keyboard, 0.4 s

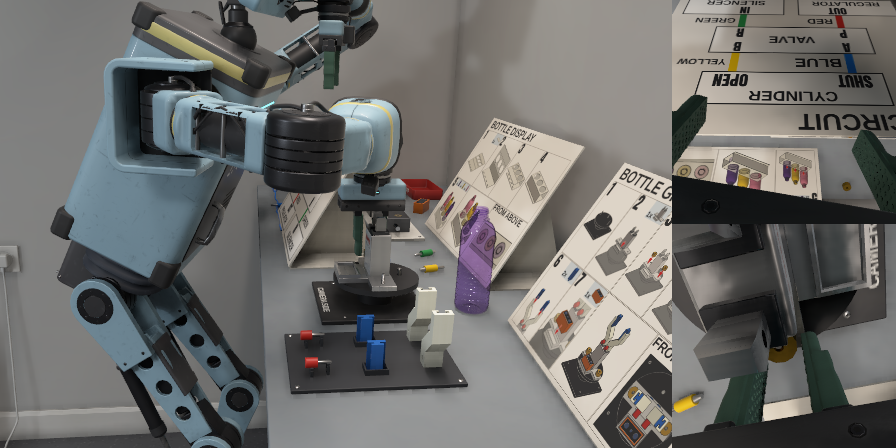R 69 347 1055, 0 100 1, -99 0 -13, 27. L -7 80 1351, 0 100 0, 8 0 100, 110. Base. Camera 425, 1 28 96, 100 -3 0

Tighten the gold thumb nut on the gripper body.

R> d9 r1 w1 x1
